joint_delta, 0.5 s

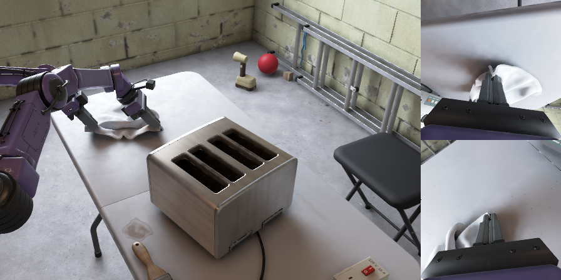R joints 111 -14 -18 50 4 -62 -78, 705 -306 54, 23 -50 -83, -93 -36 -4, 4. L joints 105 -10 44 46 -15 -50 -16, 653 -109 48, 24 -44 -87, 88 48 0, 4. Torso joints 564. Camera -454 -812 892, 78 21 -59, 27 -96 0

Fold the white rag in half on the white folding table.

R618487557595343666366496 L624515481574521486629496
